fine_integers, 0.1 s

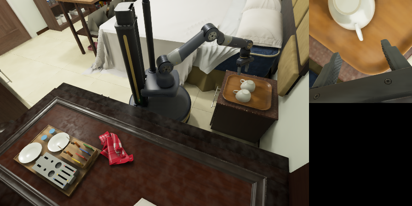R 686 127 108, 14 -21 -97, -83 -56 0, 70. Base. Camera 153 -998 996, -13 64 -75, 99 11 -8
68572,12670,10841,26496,-14052,3445,7000,0,0,0

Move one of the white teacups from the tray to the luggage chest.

68686,12496,10142,26495,-14051,3444,3000,-8,-9,-1
